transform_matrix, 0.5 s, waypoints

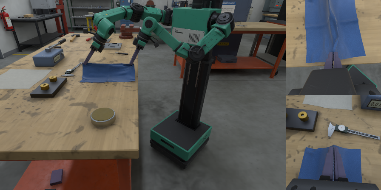R 682 -301 956, 44 -39 -81, -69 -73 -2, 2. L 494 -124 953, 32 -30 -90, -69 -73 0, 2. Camera 1148 578 1280, -64 -59 -49, -69 73 1
right matrix: 0.581 -0.687 0.437 0.682 -0.564 -0.727 -0.393 -0.301 0.588 -0.018 -0.809 0.956; gripper: 0.002
left matrix: 0.654 -0.685 0.321 0.494 -0.617 -0.728 -0.298 -0.124 0.438 -0.003 -0.899 0.953; gripper: 0.002

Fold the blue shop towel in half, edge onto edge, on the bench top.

right matrix: 0.533 -0.684 0.499 0.698 -0.554 -0.727 -0.405 -0.284 0.639 -0.061 -0.767 1.038; gripper: 0.000
left matrix: 0.655 -0.686 0.318 0.510 -0.618 -0.728 -0.298 -0.109 0.435 -0.001 -0.900 1.037; gripper: 0.000
